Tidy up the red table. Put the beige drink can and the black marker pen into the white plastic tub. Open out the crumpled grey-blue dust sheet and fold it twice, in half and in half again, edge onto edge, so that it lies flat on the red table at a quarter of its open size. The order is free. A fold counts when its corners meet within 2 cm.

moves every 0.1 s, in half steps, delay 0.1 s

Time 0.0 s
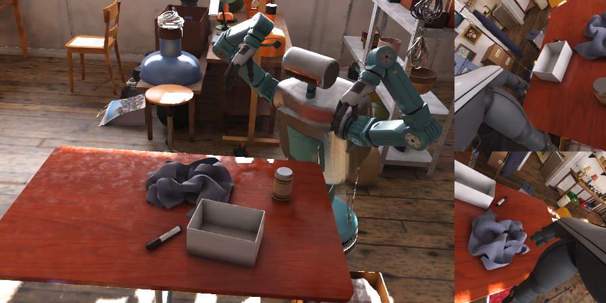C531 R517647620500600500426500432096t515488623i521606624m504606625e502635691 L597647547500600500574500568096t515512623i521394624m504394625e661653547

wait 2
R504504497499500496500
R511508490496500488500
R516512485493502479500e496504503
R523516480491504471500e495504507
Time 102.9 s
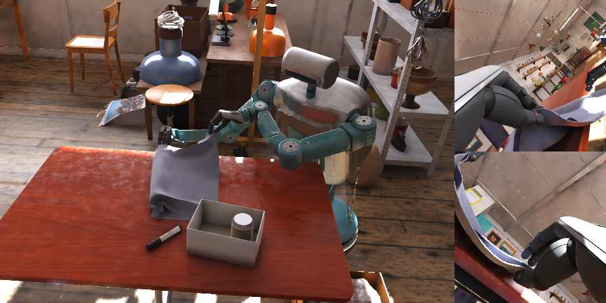C531 R439730641487515402498401485019t515526625i521561626m504558626e510747708 L491707634435570469563572530000t514463626i520449626m504448626e567704590

R500506500502500500500t500506499i500493499m500494499
R500506500t500506499i500493499m500494499
R500506502t500506500i500494500m500494500
R500506502i500495500m500495500
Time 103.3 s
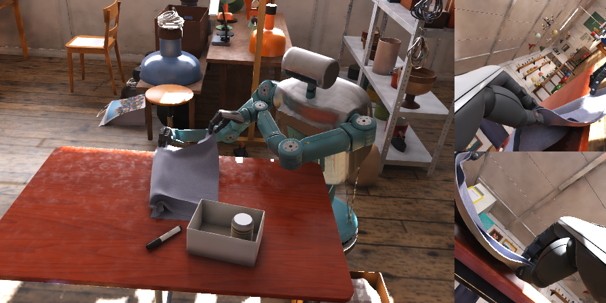C531 R439731641487517402497401483004t516533624i521552625m504551625e510747709 L491707634435570469563572530000t514463626i520449626m504448626e567704590

R500506502t500505500i500495499m500496500
R500506500t500507499
Rt500506499
Rt500511497i499493497m501495497
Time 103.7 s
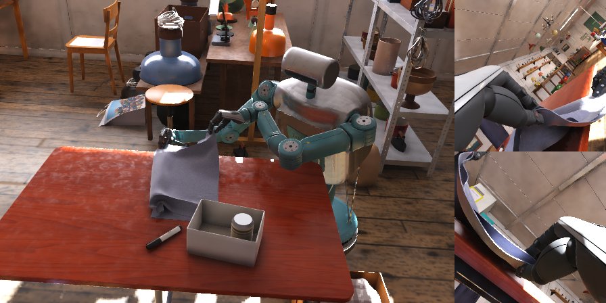C531 R439733641487517402497401483002t515533626i521551626m504549627e511747709 L491707634435570469563572530000t514463626i520449626m504448626e567704590

Rt501516495i499489496m501493496
Rt501518494i499488495
hold
hold
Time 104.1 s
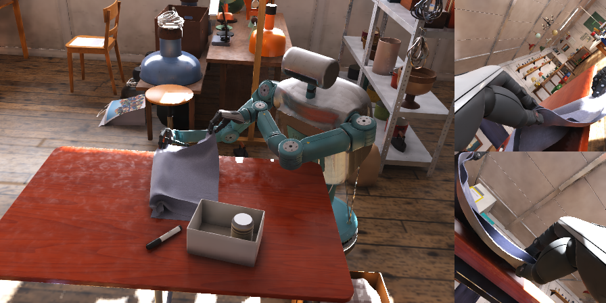C531 R439733641487517402497401483001t516534625i523550626m504549627e511747709 L491707634435570469563572530000t514463626i520449626m504448626e567704590

hold
Rm501493496
hold
hold
R503484495502500502500 L507490495500502500500e500486488
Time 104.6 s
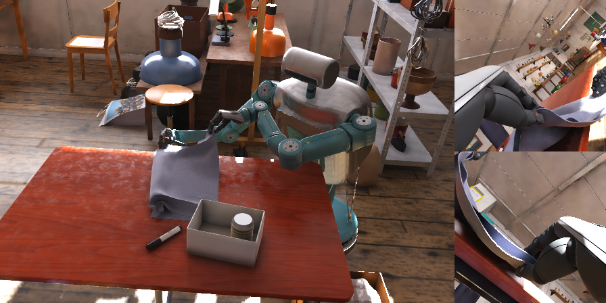C531 R439733641487517402497401483001t516534625i523550626m505549627e511747709 L491707634435570469563572530000t514463626i520449626m504448626e567704590

R510460488506502501500 L518478487500504500500e503468471
R517434481510502498500 L529466477500506498500e509452454
R522416476510504498500 L536458472502510498500e515438443
R522408472510504498500 L540454469502510498500e520430438
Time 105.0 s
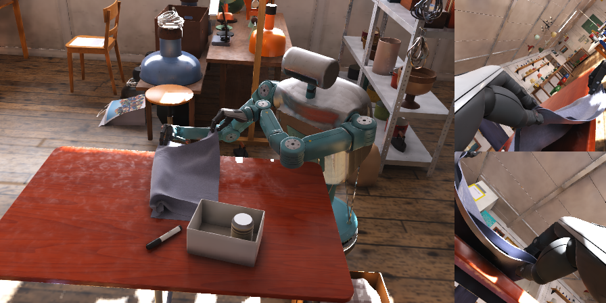C531 R441725639487521403497402479001t516534625i524550626m505549626e511747712 L494703631434570471564572528000t514463626i520449626m504448626e568699584

R524406472512504498500 L542454469502510498500e525426441
R524404474512504498500 L542452469500510498500e533422442
R526406471510504498500 L541450467500512498500e540430445
R528406471510504498500 L543446465500512498500e544452446
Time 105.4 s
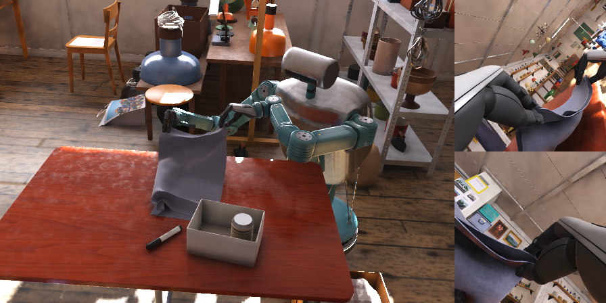C531 R446706633484530406495405471001t516534625i523550626m505549626e508742720 L503693625433571477567571524000t514463626i520449626m504448626e573683572

R530408471510504498500 L542444461502512498500e548470446
R536404470508504499500 L544436456500512498500
R539406467508504499500 L545432452500512498500
R540416469508504499500 L543432452500512500500
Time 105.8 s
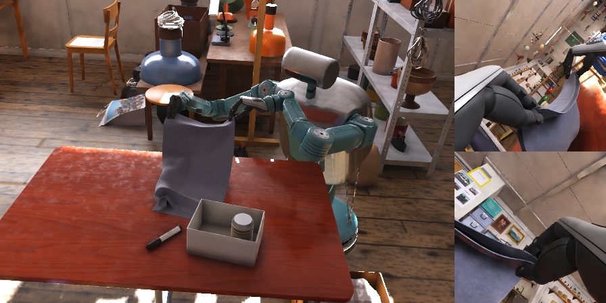C531 R452686626482537409493407464001t516534625i523550626m505549626e498725729 L512681617432571483569570517000t514463626i520449626m504448626e583675560

R539428475506504499500 L537438455500510500500e554496457
R539436477504502497500e481418509 L534440458500510502500e553496463
R541434477504502497500e480472475 L535436454500510502500
R542430471504502497500e475504447 L538430447500510502500
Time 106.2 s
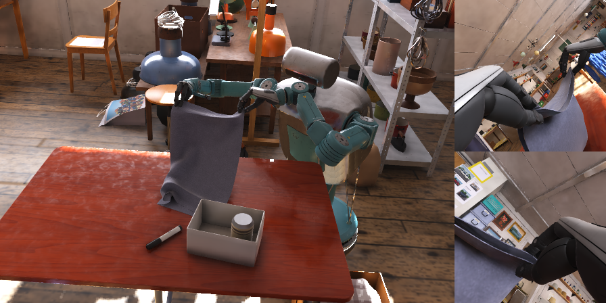C531 R460670621480541411492409460001t516534625i523550626m505549626e492702735 L520668608431571489570570512000t514463626i520449626m504448626e595673550

R544422471504504497500e471504434 L542426445500512502500
R548418472504504499500 L544420446498514502500
R550420474504504499500 L544422446498514502500
R551422476504504499500 L542422449500512502500
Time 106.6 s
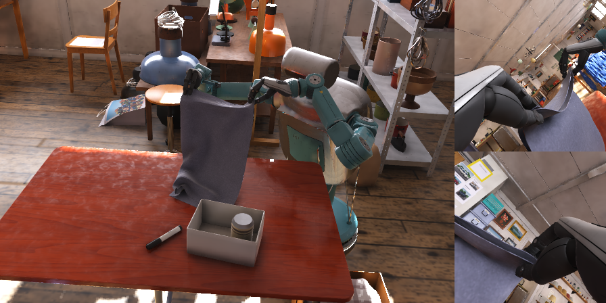C531 R470655615478545413489410457001t516534625i523550626m505549626e486701723 L528652597429570495570571505000t514463626i520449626m504448626e610670543

R551422479504504497500 L543422450501512504500
R551422479504504497500 L543424452501514504500
R552426481506502499500 L542428457501514504500
R552426485504502499500 L542428461501514504500
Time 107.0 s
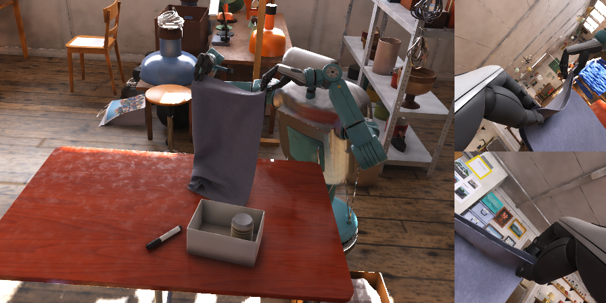C531 R481639610476548415487412454001t516534625i523550626m505549626e481693707 L537636586427568502568573499000t514463626i520449626m504448626e621669540

R551426490504502499500 L540428461499514504500
R551428490504502499500 L540428461499514504500
R553430491504502499500 L541432465501512504500
R554434495504502499500 L542434471501512504500
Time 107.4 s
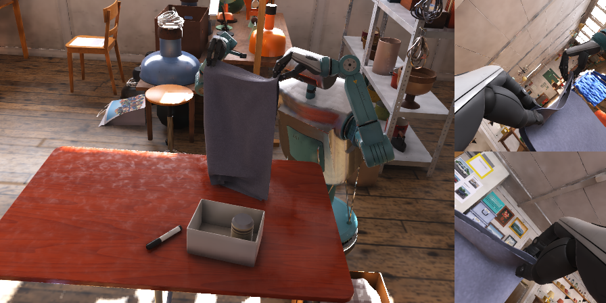C531 R491623607475551417486414451001t516533625i523550626m505549626e481678695 L546620578426566510566575491000t514463626i520449626m504448626e625666539

R554444505 L544446483501512504500
R551460514502500500500 L544462495500510502500
R546476523 L540476508500506502500
R543488527502500500500e509472507 L537488514500504500500e521488503
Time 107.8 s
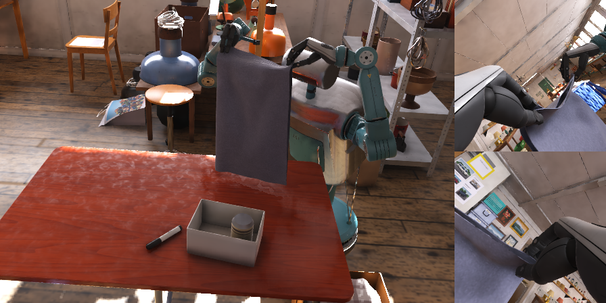C531 R503612608475553419485415449001t516533625i523550626m505549626e485665688 L555609574425564516563576486000t514463626i520449626m504448626e627662540

R539494530e506476513 L533496519500504500500
R535498529 L532498521500504500500
R531500527502500498500 L528500522500504500500
R529500526 L528500520500504500500
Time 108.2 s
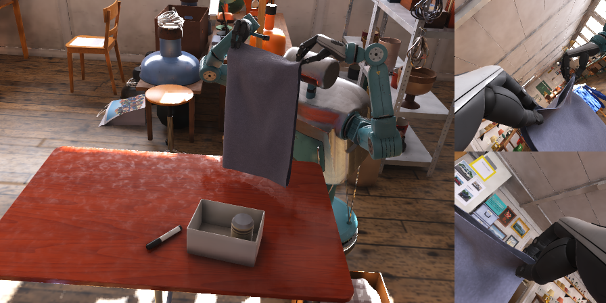C531 R511610614475553419485416449001t516533625i523550626m505549626e486660690 L562607578426564519562577484000t514463626i520449626m504448626e630661540

R521498519 L520500513
R507500507
hold
hold
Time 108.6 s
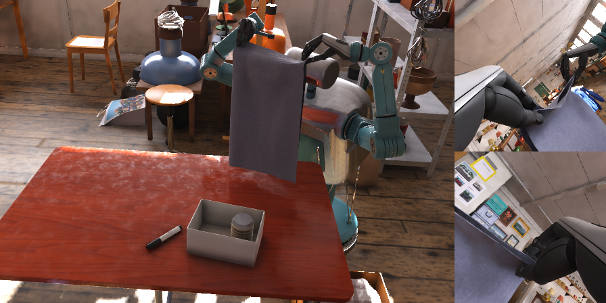C531 R515610617475554420484416448001t516533625i523550626m505549626e487659691 L566607581426564520562577483000t514463626i520449626m504448626e632661540

hold
hold
hold
hold
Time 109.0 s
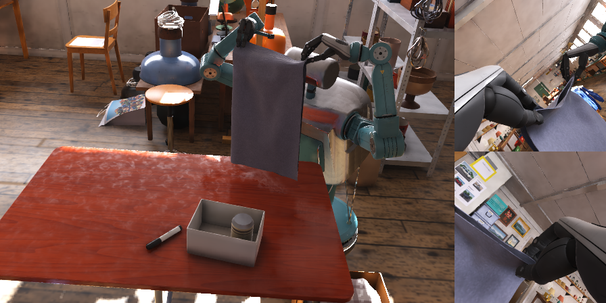C531 R515610617475554420484416448001t516533625i523550626m505549626e487658691 L566607580426564520562577483000t514463626i520449626m504448626e632661540

hold
hold
hold
hold
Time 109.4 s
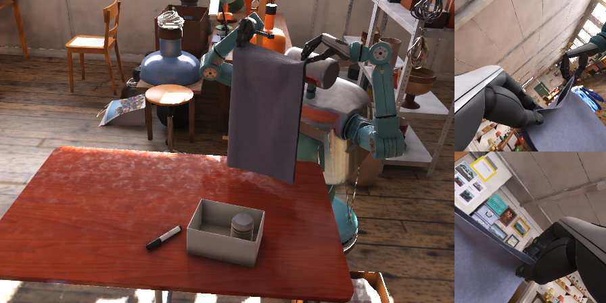C531 R515610617475554420484416448001t516533625i523550626m505549626e487658691 L566607580426564520562577483000t514463626i520449626m504448626e632661540

hold
hold
hold
hold
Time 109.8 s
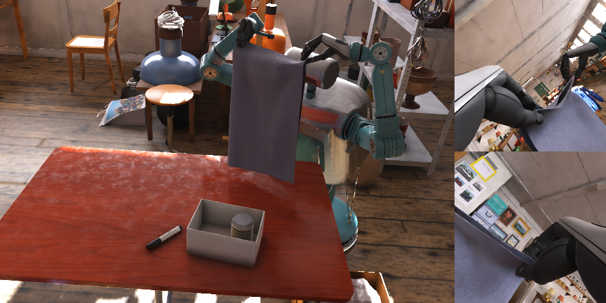C531 R515610617475554420484416448001t516533625i523550626m505549626e487659691 L566607580426564520562577483000t514463626i520449626m504448626e632661540

hold
hold
hold
hold
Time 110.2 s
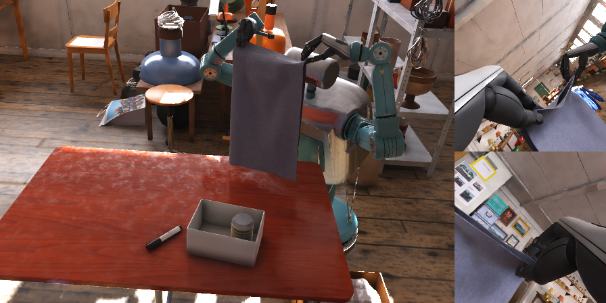C531 R515610617475554420484416448001t516533625i523550626m505549626e487659691 L566607580426564520562577483000t514463626i520449626m504448626e632661540

hold
hold
hold
hold
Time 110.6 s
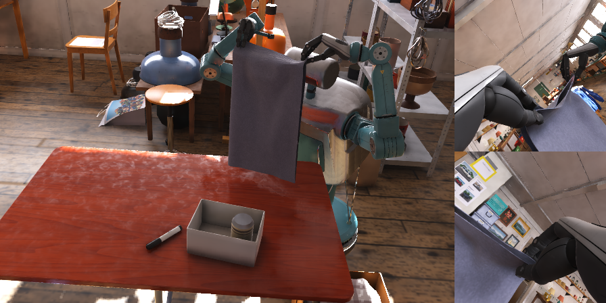C531 R515610617475554420484416448001t516533625i523550626m505549626e487659691 L566607580426564520562577483000t514463626i520449626m504448626e632661540

hold
hold
hold
hold
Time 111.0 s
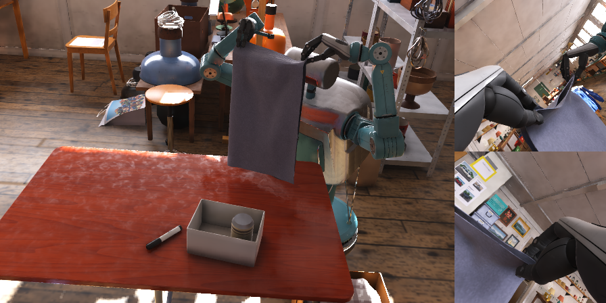C531 R515610617475554420484416448001t516533625i523550626m505549626e487659691 L566607580426564520562577483000t514463626i520449626m504448626e632661540

hold
hold
hold
hold
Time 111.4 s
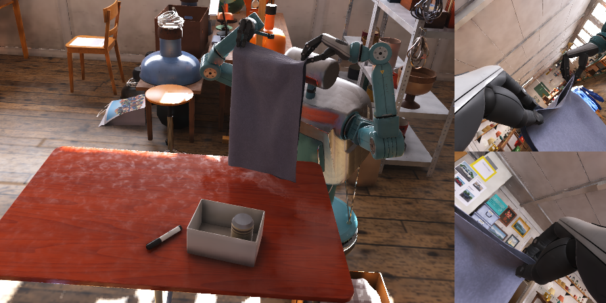C531 R515610617475554420484416448001t516533625i523550626m505549626e487659691 L566607580426564520562577483000t514463626i520449626m504448626e632661540

hold
hold
hold
hold
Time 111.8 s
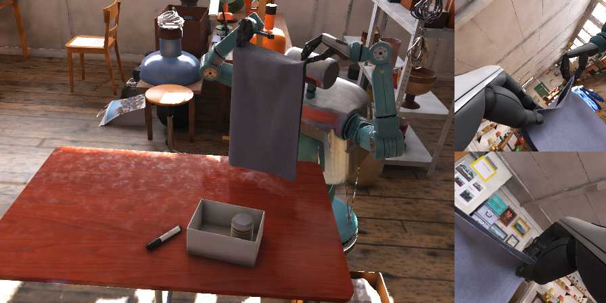C531 R515610617475554420484416448001t516533625i523550626m505549626e487659691 L566607580426564520562577483000t514463626i520449626m504448626e632661540

hold
hold
hold
hold
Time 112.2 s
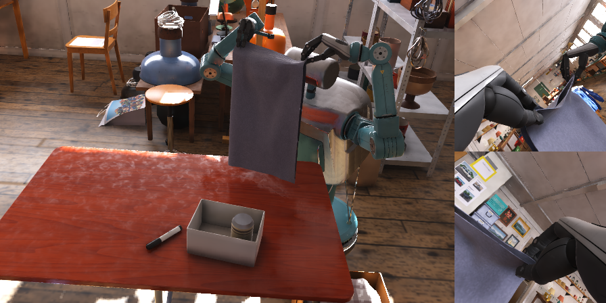C531 R515610617475554420484416448001t516533625i523550626m505549626e487659691 L566607580426564520562577483000t514463626i520449626m504448626e632661540

hold
hold
hold
hold
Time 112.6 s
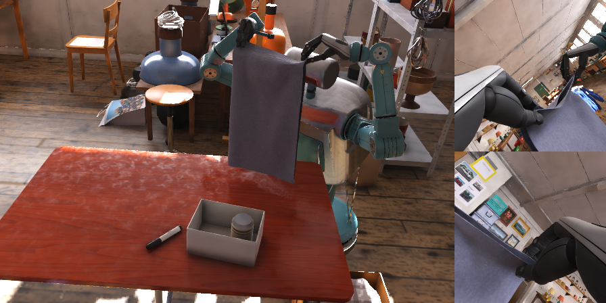C531 R515610617475554420484416448001t516533625i523550626m505549626e487659691 L566607580426564520562577483000t514463626i520449626m504448626e632661540

hold
hold
hold
hold
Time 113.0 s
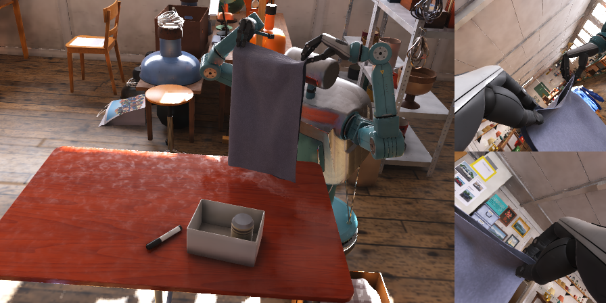C531 R515610617475554420484416448001t516533625i523550626m505549626e487659691 L566607580426564520562577483000t514463626i520449626m504448626e632661540

hold
hold
R503500504 L503506506
R505502507 L506512509
R508502511 L508514509
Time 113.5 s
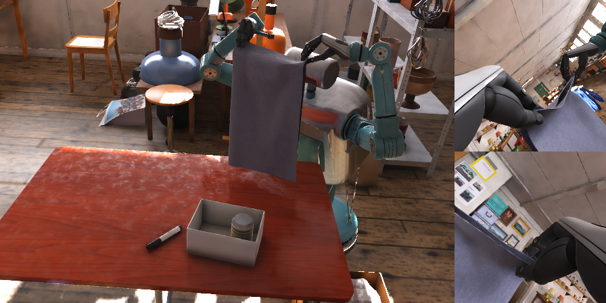C531 R515610617475554420484416448001t516533625i523550626m505549626e487658691 L566608581426564520562577483000t514463626i520449626m504448626e632661540

R508502511 L508514509
R508502511 L508514509
R506502509 L508514509
R506502509 L508514511
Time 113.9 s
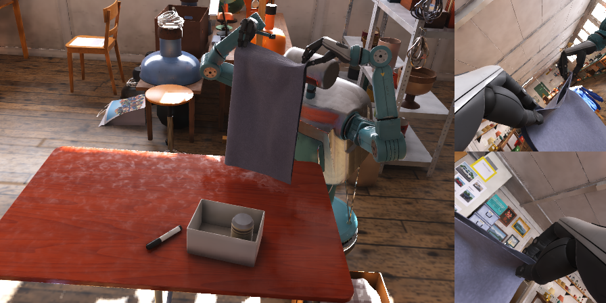C531 R517610620475554420484416448001t516533625i523550626m505549626e487658692 L568611583426564520562577483000t514463626i520449626m504448626e633663539

R506502511 L508514511
R508502511 L508514509
R506502509 L507514507
R503500506 L505508505
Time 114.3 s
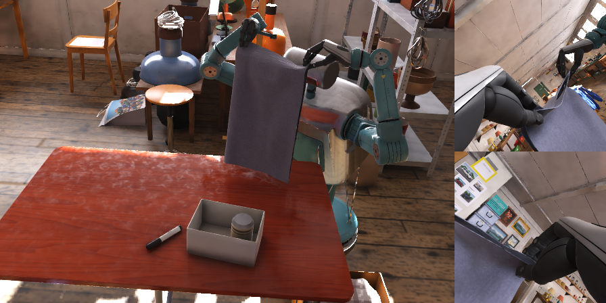C531 R518611622475554420484416448001t516533625i523550626m505549626e487658693 L569614585426564520562577483000t514463626i520449626m504448626e635665539

hold
L500500500
hold
hold
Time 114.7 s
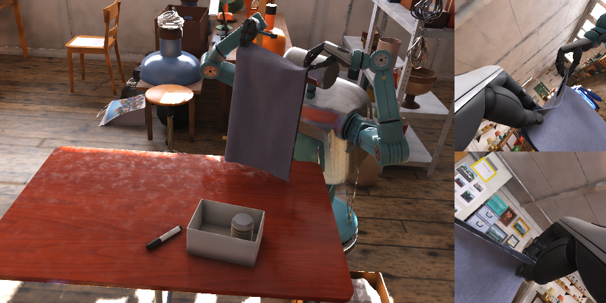C531 R519611622475554420484416448001t516533625i523550626m505549626e487658693 L570615586426564520562577483000t514463626i520449626m504448626e636665538

hold
hold
hold
hold
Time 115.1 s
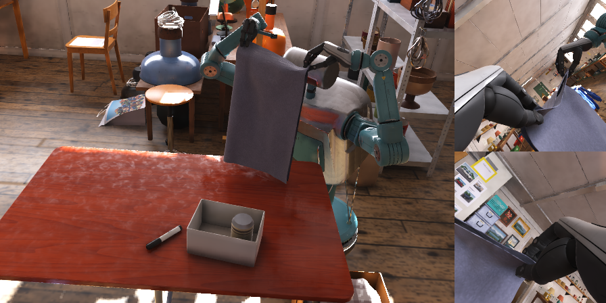C531 R519611622475554420484416448001t516533625i523550626m505549626e487658693 L570615586426564520562577483000t514463626i520449626m504448626e636665538

hold
hold
hold
hold
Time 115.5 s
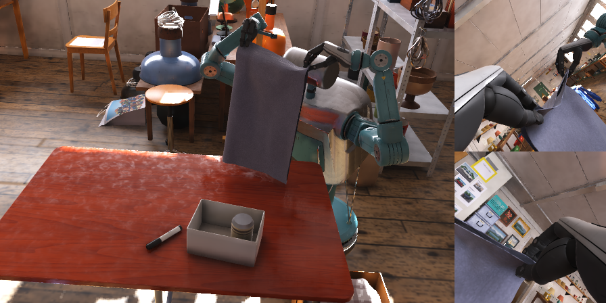C531 R519611622475554420484416448001t516533625i523550626m505549626e487658693 L570615586426564520562577483000t514463626i520449626m504448626e636665538

hold
hold
hold
hold
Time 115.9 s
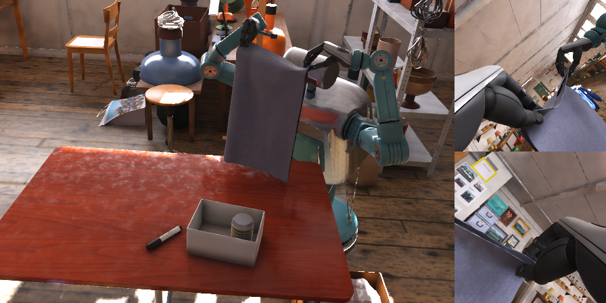C531 R519611622475554420484416448001t516533625i523550626m505549626e487658693 L570615586426564520562577483000t514463626i520449626m504448626e636665538

hold
hold
hold
hold
